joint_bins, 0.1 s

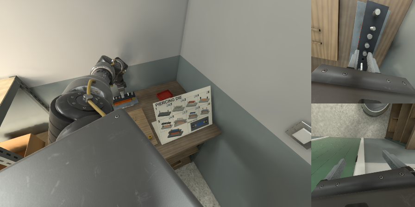R joints 120 43 -113 103 -84 21 147, 514 -342 438, 0 0 -100, 0 100 0, 110. L joints 59 64 -108 26 -54 32 50, 337 793 110, -2 0 -100, 26 97 0, 25. Torso joints 939. Base. Head 52 48. Camera 101 62 803, 42 53 -74, 78 -62 0

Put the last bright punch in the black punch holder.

128 128 128 127 128 128 127 255 124 139 141 157 127 111 139 58 128 128 128 128 128 128
